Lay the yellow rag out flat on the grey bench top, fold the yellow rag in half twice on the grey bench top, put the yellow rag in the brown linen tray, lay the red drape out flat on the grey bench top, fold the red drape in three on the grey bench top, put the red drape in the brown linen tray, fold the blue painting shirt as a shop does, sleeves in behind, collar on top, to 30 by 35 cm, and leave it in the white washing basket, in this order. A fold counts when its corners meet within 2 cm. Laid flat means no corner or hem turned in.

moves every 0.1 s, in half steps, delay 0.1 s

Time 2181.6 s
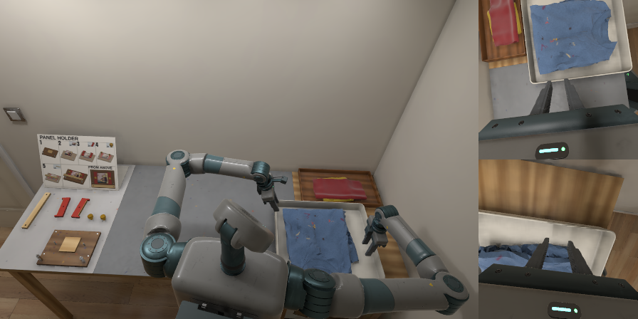C544 R650822433500600500495500400048e662739349 L547788469535594507497508400032e440729477

R500560494
R500546497e496512513
R499528499
hold
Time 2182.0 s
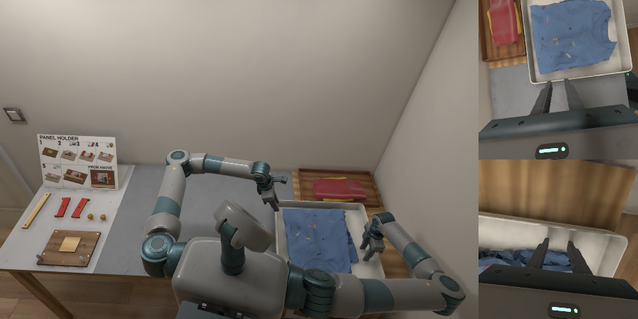C544 R650830432500600500495500400048e661741350 L547788469535594507497508400032e440729477

hold
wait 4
R500498500
hold
hold
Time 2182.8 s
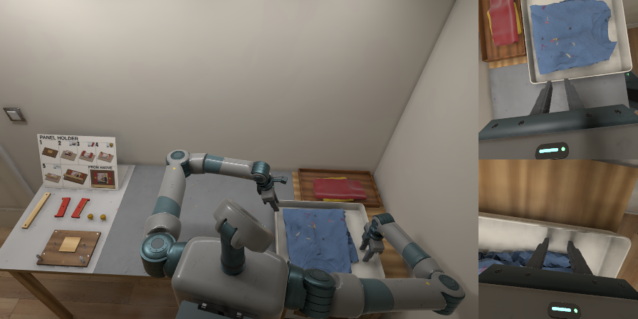C544 R651831432500600500495500400048e661741350 L547788469535594507497508400032e440729477

hold
R496496499
R493496499
R490496499
hold
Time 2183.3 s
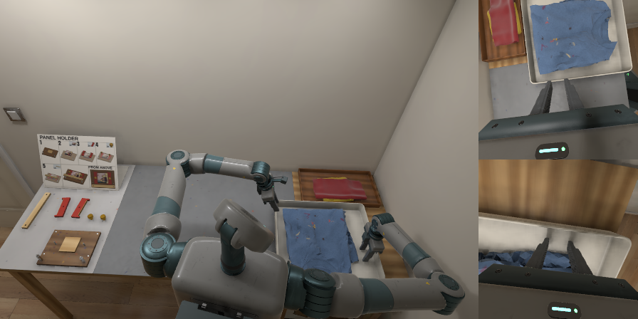C544 R650831432500600500495500400048e661741350 L547788469535594507497508400032e440729477

R496498499499500499500
R499500499
R499500499
R497502497
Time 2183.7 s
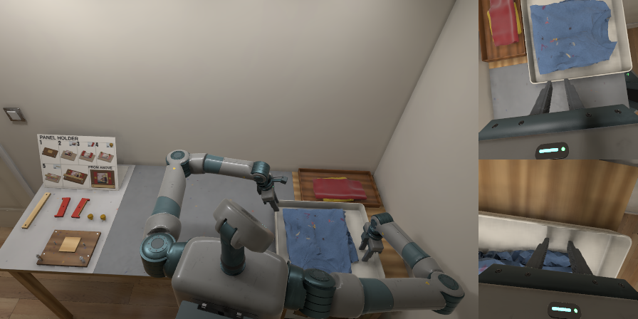C544 R650831432500600500495500400048e661741351 L547788469535594507497508400032e440729477

hold
hold
R496500499
R497500497
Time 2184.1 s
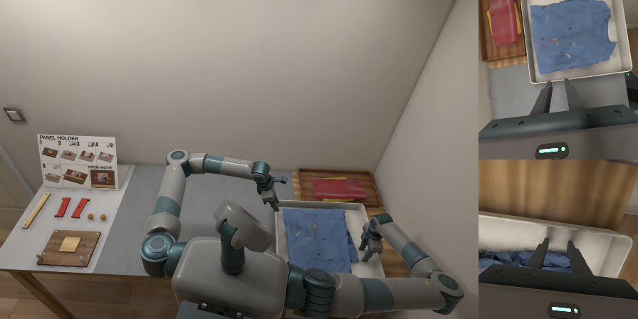C544 R650832432500600500495500400048e661741351 L547788469535594507497508400032e440729477

R497502497
R499502499
R499502499
R499502499
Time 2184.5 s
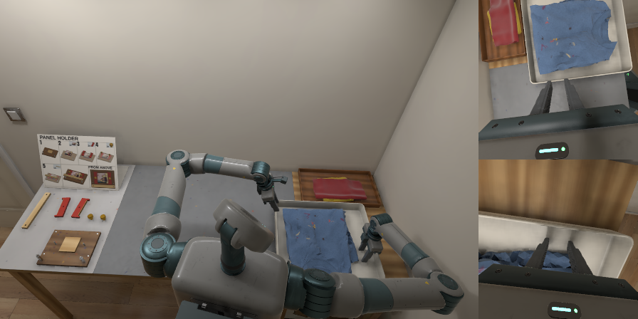C544 R650832432500600500495500400048e661742351 L547788469535594507497508400032e440729477

R499502499
R499502499
R497502500
R499498499
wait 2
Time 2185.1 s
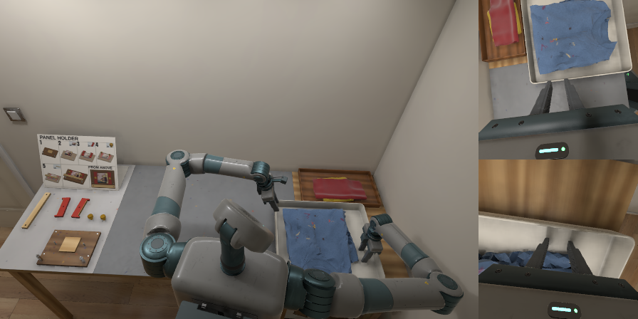C544 R650833432500600500495500400048e661742351 L547788469535594507497508400032e440729477

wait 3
R492496506
R484496512501500501500
R479496514
R479496508
R479496502
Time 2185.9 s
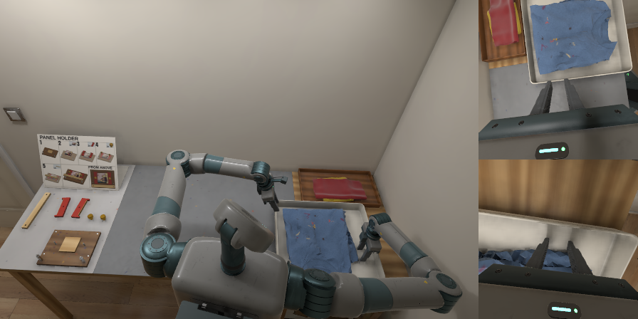C544 R648833434500600500495500400048e661742353 L547788469535594507497508400032e440729477

R479496500
R477496498
R479498500
R479498500
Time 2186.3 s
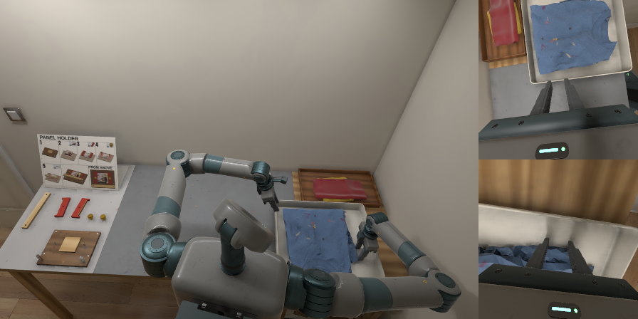C544 R645833434500600500495500400048e661743353 L547788469535594507497508400032e440729477

R479498500
R479498500
R479498500
R477498498
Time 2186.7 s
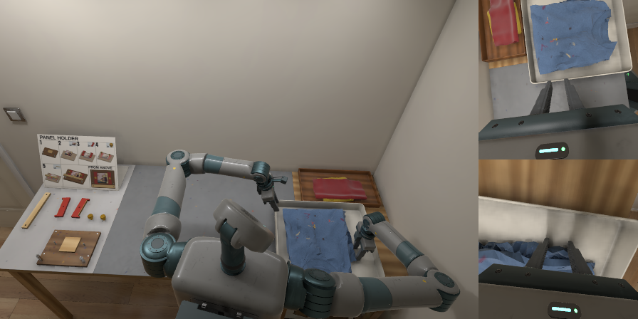C544 R642833434500600500495500400048e660743354 L547788469535594507497508400032e440729477

R477498498
R477498498
R477498498
hold
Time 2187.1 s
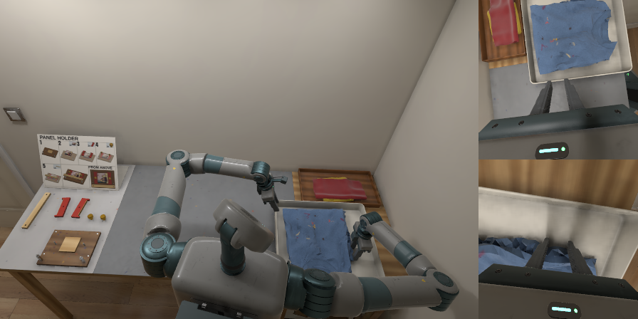C544 R638833434500600500495500400048e660744354 L547788469535594507497508400032e440729477

hold
hold
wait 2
R504496498
R513496498
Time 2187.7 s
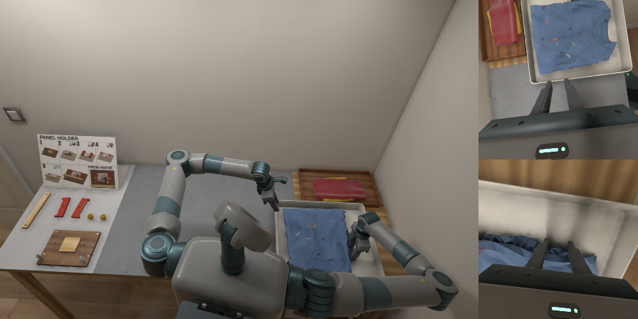C544 R637833434500600500495500400048e660744355 L547788469535594507497508400032e440729477

R525494499499500499500
R534492501
R536492511
R532494521
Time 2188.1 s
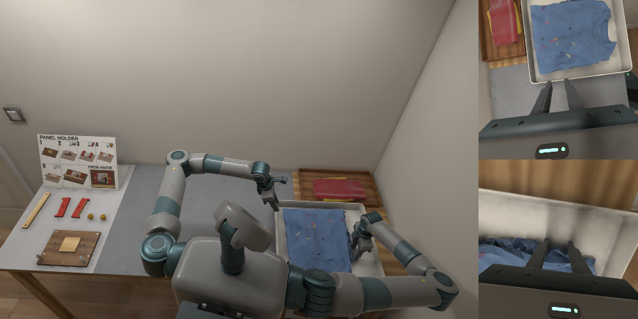C544 R641832434500600500495500400048e660744354 L547788469535594507497508400032e440729477

R523496534
R515496540
R509494543
R505492545
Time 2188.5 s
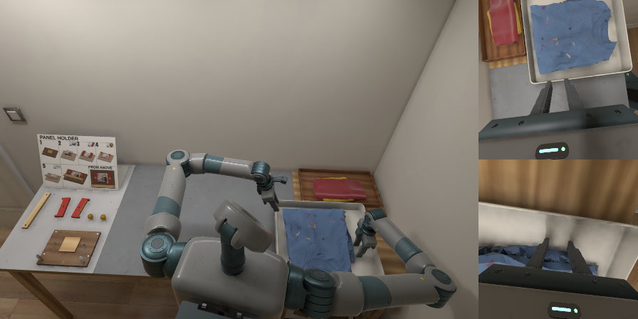C544 R645832440500600499495499400048e659745359 L547788469535594507497508400032e440729477

R505494545
R502496548
R501498550
R498498550
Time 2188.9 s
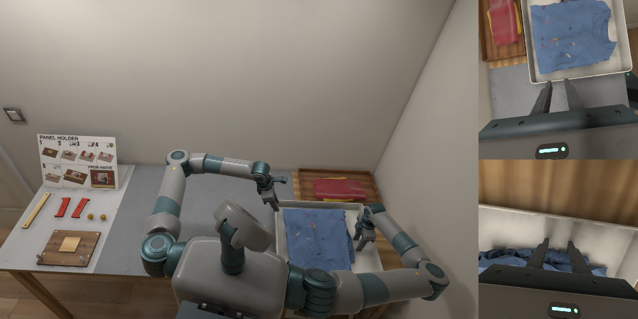C544 R647832448500600499495499400048e657747366 L547788469535594507497508400032e440729477

R495500547
R494500543
R493500534
R494500524
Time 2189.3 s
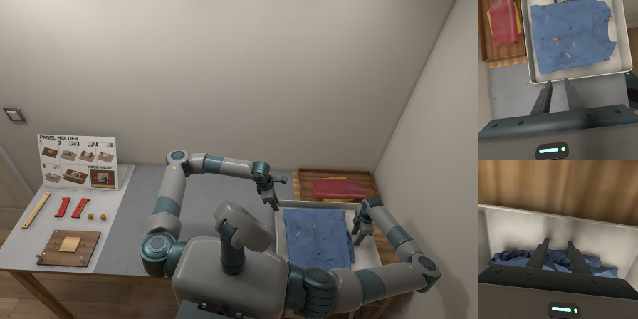C544 R646832455500600499495499400048e655749373 L547788469535594507497508400032e440729477

R495498514
hold
hold
hold
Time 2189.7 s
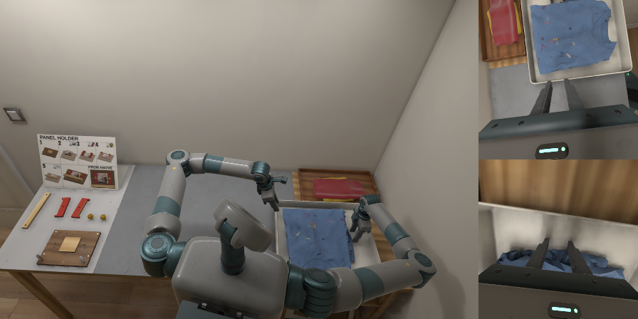C544 R646832458500600499495499400048e654749374 L547788469535594507497508400032e440729477

R494500500
R490502499
R484502499
R482500499
R480498501
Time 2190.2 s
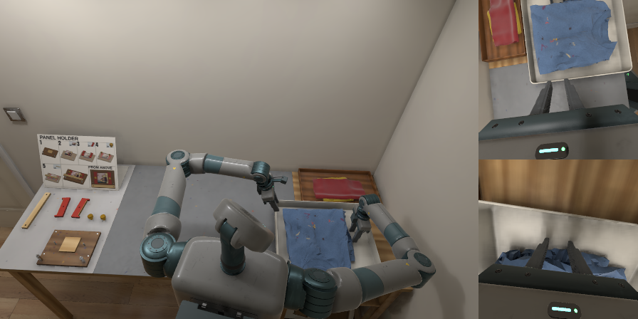C544 R645833458500600500495500400048e654750375 L547788469535594507497508400032e440729477

R479498500
R476498500501498501500
R476498500
R476498500
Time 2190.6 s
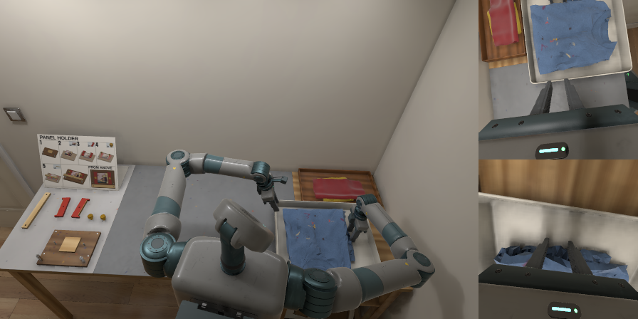C544 R641833458500600500496500400048e654750375 L547788469535594507497508400032e440729477

R479498500500500500500
R483498498
hold
hold
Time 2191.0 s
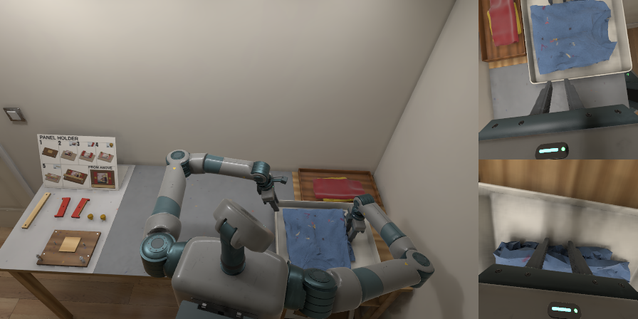C544 R639833458500600500496500400048e653751375 L547788469535594507497508400032e440729477

hold
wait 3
R493496502
R487494502500502500500
R482494502
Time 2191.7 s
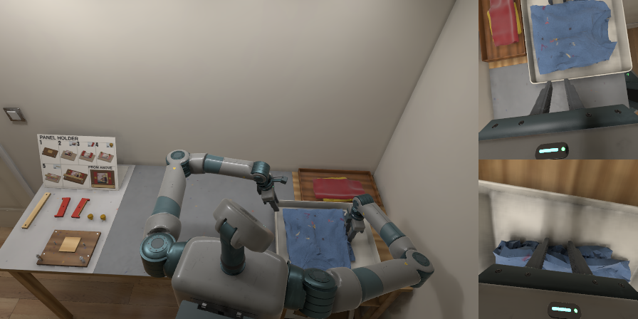C544 R638833459500600500496500400048e653751376 L547788469535594507497508400032e440729477

R480494501
R479496500
R479498500
R477498498
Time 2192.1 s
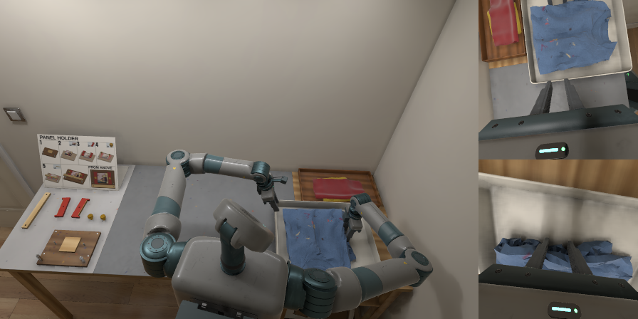C544 R635833459500600500495500400048e653751376 L547788469535594507497508400032e440729477

R480498498
R486496498
hold
hold
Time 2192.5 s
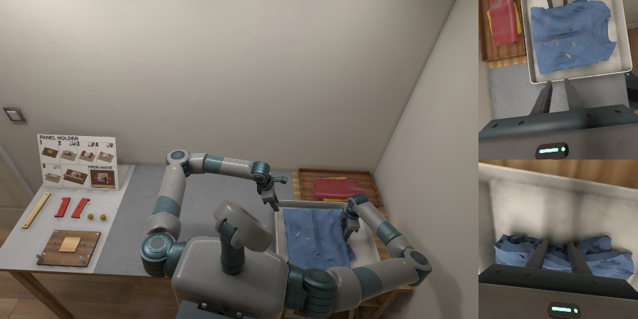C544 R633833459500600500495500400048e653751377 L547788469535594507497508400032e440729477

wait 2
R504498498
R513498501
R527498500
R535496500
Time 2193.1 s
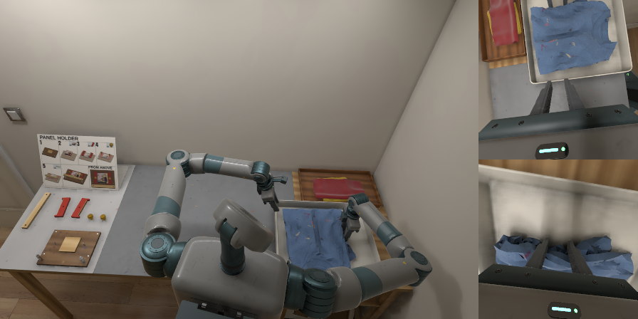C544 R634833459500600500495500400048e653751377 L547788469535594507497508400032e440729477

R542496498
R545496495501498499500
R542496487
R536494478
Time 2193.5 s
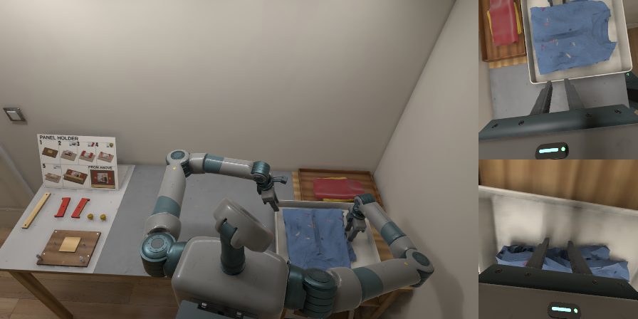C544 R642832458500600500496500400048e654750375 L547788469535594507497508400032e440729477

R528492469
R524490462
R518492457
R512492454
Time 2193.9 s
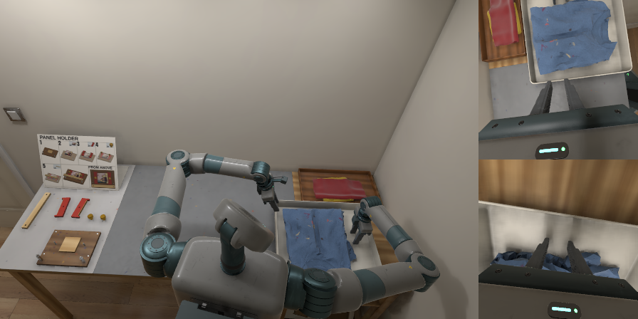C544 R646832454500600501496501400048e655749371 L547788469535594507497508400032e440729477

R503496452
R498496452
R495500452
R496500453
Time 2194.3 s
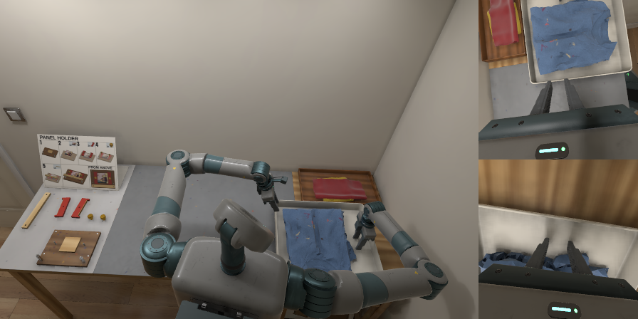C544 R647831446500600501496501400048e658746362 L547788469535594507497508400032e440729477

R492504452
R492504452
R492502461
R494500471
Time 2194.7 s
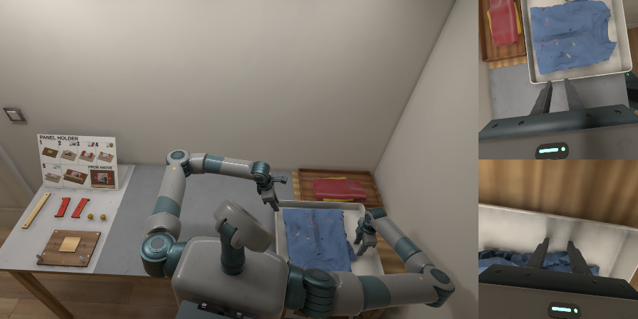C544 R646832438500600501496501400048e660745356 L547788469535594507497508400032e440729477

R494500483
hold
hold
hold
R491498492499502501494
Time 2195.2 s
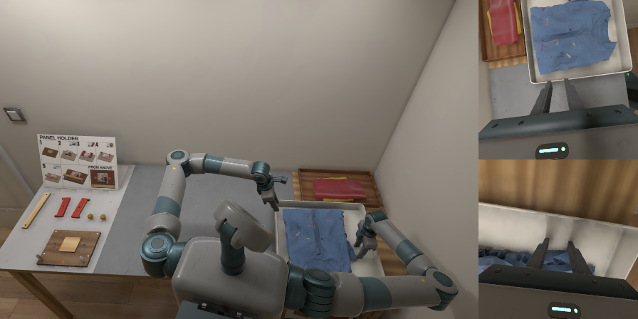C544 R645833437500600500496500400048e660744355 L547788469535594507497508400032e440729477

R483498490
R477498490
R476496494499500499504
R476496497e498498511
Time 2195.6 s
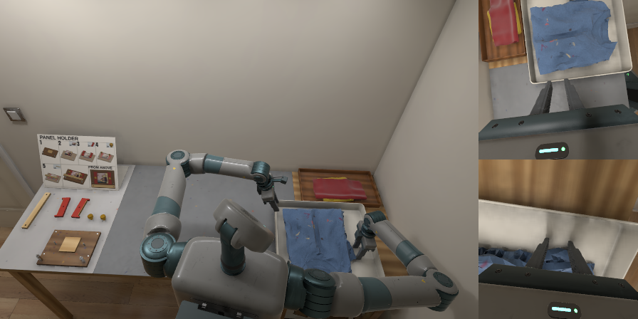C544 R643833435500600500495500400041e660744354 L547788469535594507497508400032e440729477

R474496498
R476496500
R476498497
R477498498
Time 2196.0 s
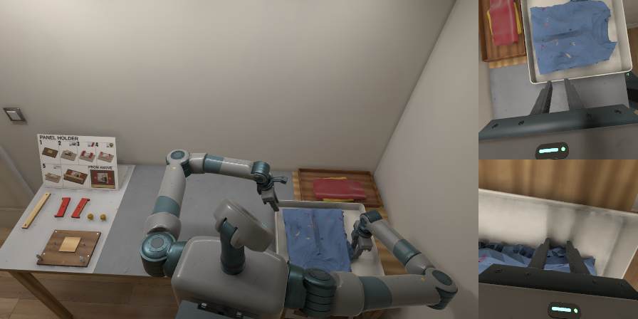C544 R639832435500600499495499400042e660744356 L547788469535594507497508400032e440728477

R477498498
R476498500
R474496498
R474498498
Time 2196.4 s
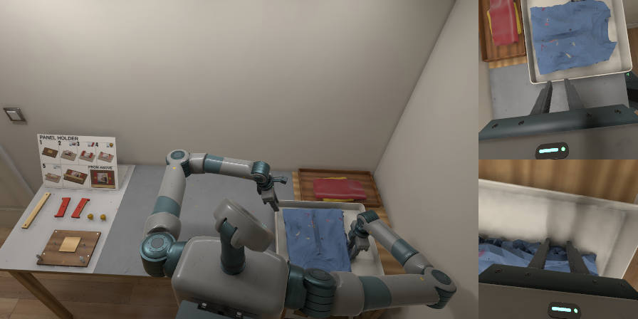C544 R636832435500600499495499400042e660745356 L547788469535594507497508400032e440728477

R474498498
R474498498
R476498500
hold
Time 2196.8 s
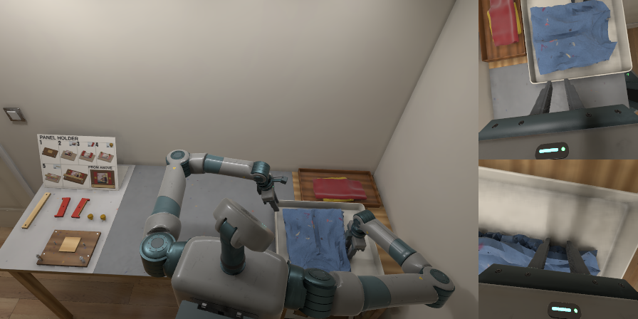C544 R632832435500600499495499400042e659746357 L547788469535594507497508400032e440728477

hold
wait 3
R504496498
R513496498501500501500
R527496497
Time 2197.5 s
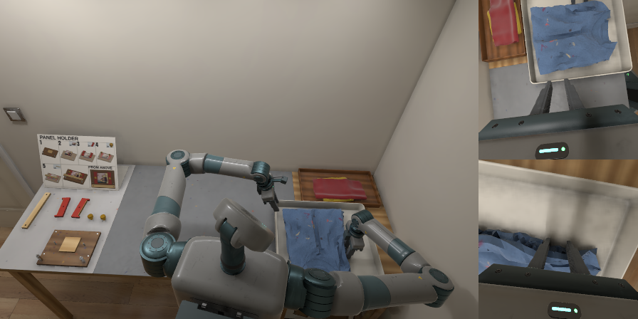C544 R631833435500600499495499400042e659746358 L547788469535594507497508400032e440728477

R541498497
R547498496503500500500
R547496499
R544490502
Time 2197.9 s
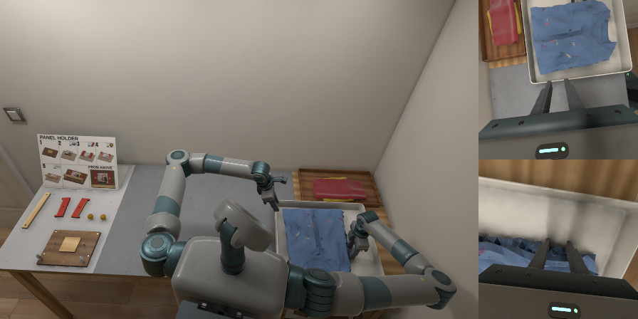C544 R638833435499600500495500400042e660744355 L547788469535594507497508400032e440728477

R541484505
R537476512
R533472517
R528466520
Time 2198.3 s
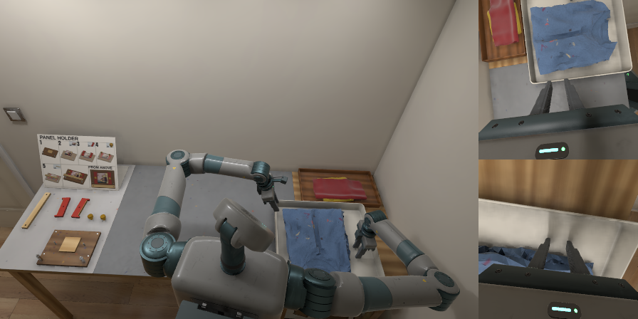C544 R645830436499600501495501400042e660743354 L547788469535594507497508400032e440728477

R521462522
R515458525
R510458528
R506460529
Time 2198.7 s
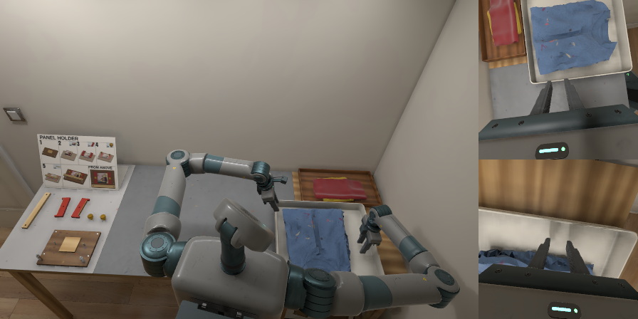C544 R649825440499600501495501400042e660741357 L547788469535594507497508400032e440728477

R503460530
R504460531
R504458531
R503458532
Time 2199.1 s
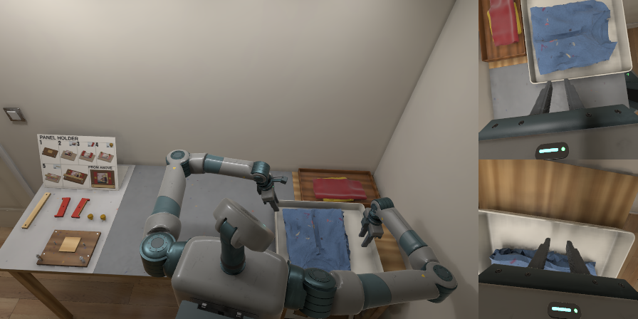C544 R650818445499600501495501400042e660741361 L547788469535594507497508400032e440728477

R503460530
R500466524
R499476516
R498484509
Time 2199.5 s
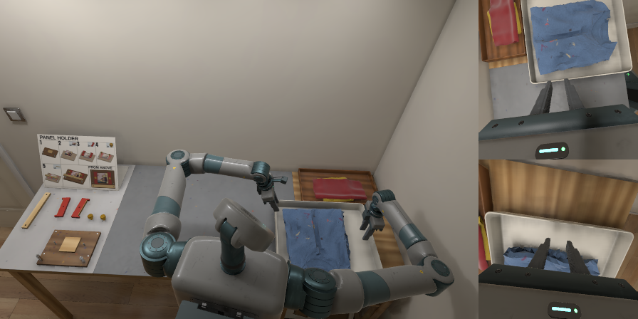C544 R651813450499600501495501400042e659740365 L547788469535594507497508400032e440728477

hold
hold
hold
R498498509500500500468
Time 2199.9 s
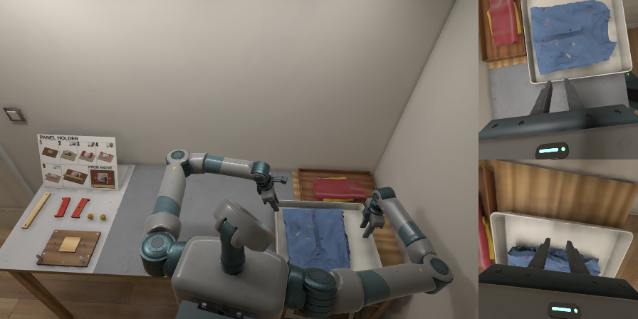C544 R651812451500600501495501400042e659740365 L547788469535594507497508400032e440728477

R498498523
R498500541
R496500555501500499500
R497504565
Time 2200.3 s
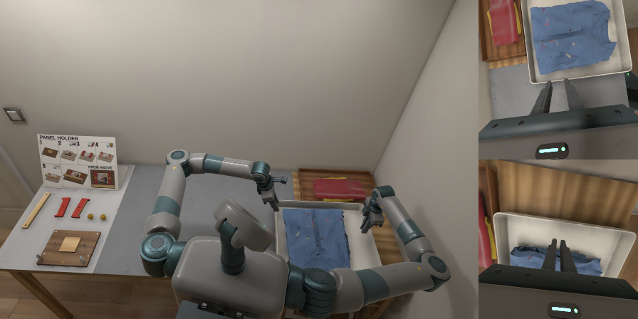C544 R651812454499600501495501400010e658741369 L547788469535594507497508400032e440728477

R500506568503500497500
R500512568
R499516567504500498500
R498520568
